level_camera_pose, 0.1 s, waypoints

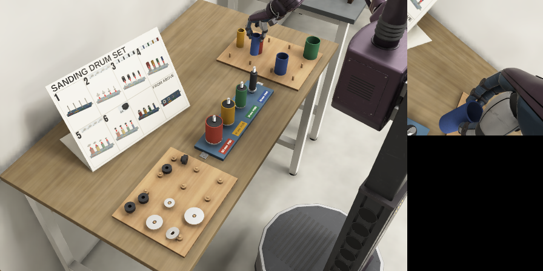R 173 894 1248, 0 100 0, -78 -1 62, 23, tips 13 21 105, 21 56 105, 5 56 105, -9 36 47, -18 35 42. Base. Camera 1107, 0 74 67, 100 0 0
R543724562500600500422499562023t500500500i500500500m500500500r500500500l500500500 B500500500

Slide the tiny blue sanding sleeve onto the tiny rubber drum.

R543726551501600500419501559008t501512497i499493498m500495498l501499501 B500499500
